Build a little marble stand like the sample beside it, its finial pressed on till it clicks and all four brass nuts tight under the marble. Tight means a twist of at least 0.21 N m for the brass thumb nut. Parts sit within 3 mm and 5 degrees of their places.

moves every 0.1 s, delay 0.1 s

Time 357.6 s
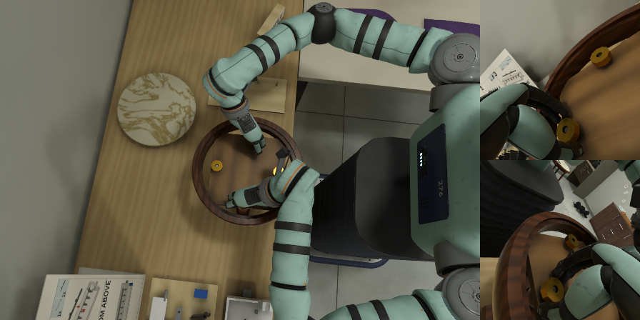C575 R514710322500600499555500417035t512515605i520563605m505563605e556676383 L510710283500600500597500524036t513485605i520437606m506436606e534667213

R501499500501507500500t500512500i500488500m500488500 L502499500500507500500t499488500i500512500m500512500
R501498500501514500500t501502500i500500499m500500499 L501498500500514500500t500496499i500503499m500503499
R501498500500525500500t501507498i499500499m500500498 L502499500500525499500t500492497i499503498m499503497
R501499500500539500500t502512496i499498498m500497497 L502499500500539499500t501486495i499505497m499505496
R501499500500548500500t502513496i499496499 L501498499500547500500i499506498
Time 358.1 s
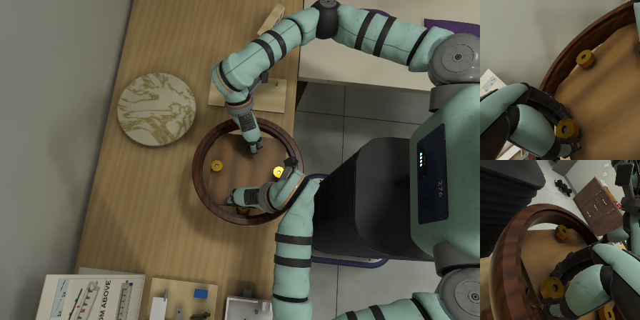C575 R514710322500600501527501404024t512522605i520558605m505558605e559677387 L510710283501600499600499493023t514478604i520444605m505443605e536672208

R502498500499550500500t502513497i499493499m500494499e521504524 L501498499501550501500t500487497i499507498m500507498
R502498500499549501500 L501498499501551501500
R501498499500549501500 L500498500501550500500e510510487
R501499500500550500500i499493498 L500498500501550500500t499488497
R501499500499550500500e497496499 L500498500501550500500
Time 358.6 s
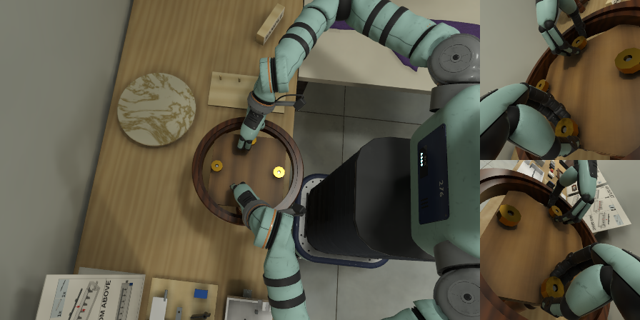C575 R514710322500600501436501423022t512523605i520557605m505556605e569677399 L510710283500600499551499414021t514478604i520445605m505443605e544681195

R501499500500550500500 L500499500501550499500
R501499500500550500500 L501498501500550499500
R501499500500550500500t504513496 L501498501500551500500
R501499500501550500500 L501499501500551500500
R501498500502539500500 L502498502500539499500
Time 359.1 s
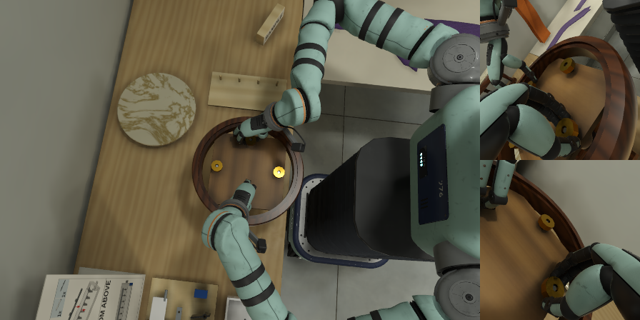C575 R514710322501600498400501508021t512523604i520557605m505556605e562672394 L510710283499600500458499409021t514478604i520445605m505444605e540681203

R500498500502518501500 L502498502500518499500
hold
hold
R501498501500499499500t502510498i499495499m500496499 L502498501499499500500t499489497i499503499m500504498
R501498500500496499500t501503500i500498500m500499500 L501498501500496500500t499496500i500501500m500501500
